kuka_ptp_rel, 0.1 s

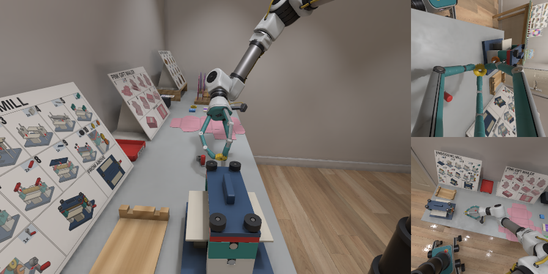R joints 37 86 -93 89 -11 45 82, 381 -368 81, 25 75 -62, 73 27 62, 27, tips 0 -18 198, 18 11 199, -18 11 199. Torso joints 466. Base. Camera 633 127 364, -34 -86 -38, -93 35 5

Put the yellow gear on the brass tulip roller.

PTP_REL {A1 -0.91, A2 -1.72, A3 -0.11, A4 -2.48, A5 3.22, A6 3.90, A7 -0.23}
GRIP(12.2)
